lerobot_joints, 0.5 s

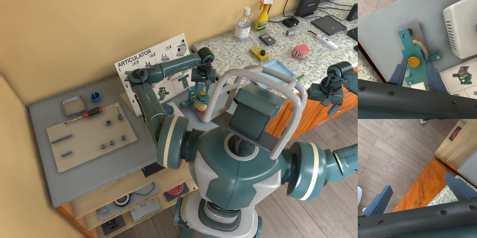R joints -23 128 33 114 -56 80 -141, 384 -290 288, 0 0 -100, 0 100 0, 110. L joints 88 41 -84 96 -91 95 -116, 487 188 170, 0 0 -100, -16 99 0, 40. Torso joints 462. Base. Camera -407 80 1119, 58 15 -80, 25 -97 1
{"right_j1.pos": -22.8, "right_j2.pos": 128.3, "right_j3.pos": 32.9, "right_j4.pos": 113.9, "right_j5.pos": -56.1, "right_j6.pos": 80.3, "right_j7.pos": -140.6, "right_grip.pos": 100, "left_j1.pos": 88.2, "left_j2.pos": 41.5, "left_j3.pos": -83.8, "left_j4.pos": 95.8, "left_j5.pos": -91.0, "left_j6.pos": 95.1, "left_j7.pos": -116.4, "left_grip.pos": 36, "t1.pos": 462.0, "forward.pos": 0.0, "left.pos": 0.0, "turn_left.pos": 0.0}

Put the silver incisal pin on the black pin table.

{"right_j1.pos": -22.7, "right_j2.pos": 128.3, "right_j3.pos": 32.9, "right_j4.pos": 113.9, "right_j5.pos": -56.1, "right_j6.pos": 80.3, "right_j7.pos": -140.6, "right_grip.pos": 100, "left_j1.pos": 88.0, "left_j2.pos": 62.8, "left_j3.pos": -81.0, "left_j4.pos": 105.7, "left_j5.pos": -88.8, "left_j6.pos": 97.4, "left_j7.pos": -108.7, "left_grip.pos": 36, "t1.pos": 462.0, "forward.pos": 0.1, "left.pos": 0.0, "turn_left.pos": 0.0}
